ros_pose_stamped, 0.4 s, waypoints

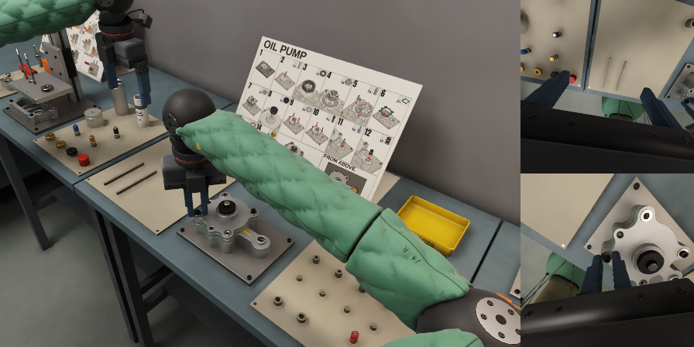R 627 75 851, -1 0 -100, 79 -61 -1, 16. L 699 361 982, -1 0 -100, 0 -100 0, 110. Base. Camera 251 -380 1388, 62 50 -61, 64 -77 3
right_pose: {position: {x: 0.6272, y: 0.0754, z: 0.8512}, orientation: {x: -0.898, y: -0.440, z: 0.002, w: 0.003}}
right_gripper: {position: 0.0159}
left_pose: {position: {x: 0.6985, y: 0.3610, z: 0.9825}, orientation: {x: -1.000, y: -0.001, z: 0.003, w: 0.002}}
left_gripper: {position: 0.1099}
base: {forward: 0.0000, left: 0.0000, turn_left: 0.000}

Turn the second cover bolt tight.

right_pose: {position: {x: 0.6266, y: 0.0752, z: 0.8513}, orientation: {x: -0.758, y: -0.652, z: 0.000, w: 0.003}}
left_pose: {position: {x: 0.6983, y: 0.3608, z: 0.9827}, orientation: {x: -1.000, y: -0.001, z: 0.003, w: 0.001}}
